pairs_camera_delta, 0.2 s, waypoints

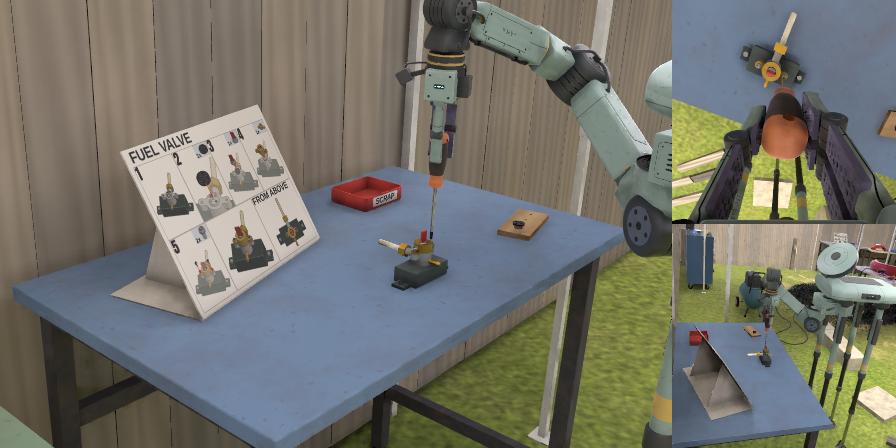R 184 -133 1476, -3 94 35, 31 -32 89, 32. Base. Camera 631, 3 -94 -35

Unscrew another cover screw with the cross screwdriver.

position x=+0 y=+0 z=+0 rotation rx=-0.9 ry=+23.9 rz=+9.0 grip=-32 | base forward=+0 left=+0 turn_left=+0.0
